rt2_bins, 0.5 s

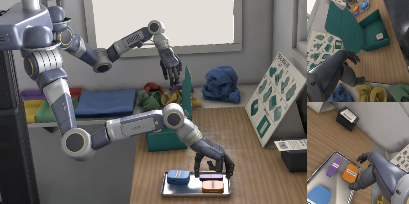R 592 -399 64, 0 0 -100, 98 -18 0, 81, tips 15 -1 125, 24 95 125, 6 95 125, -10 40 66, -21 39 59. L 538 276 171, 7 19 -98, -36 92 15, 51, tips 15 -13 124, 24 -80 125, 6 -80 125, -10 -40 67, -22 -39 59. Base. Camera 340 -1722 810, 6 94 -34, 99 -8 -6

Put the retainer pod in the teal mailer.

0 128 126 103 128 128 128 40 128 128 128 128 128 128 128 128 128 128 128 128 128 128 128 128 128 128 128 128 128 118 128 128 128 128 128 128 128 128 128 128 128 128 128 128 128 128 128 128
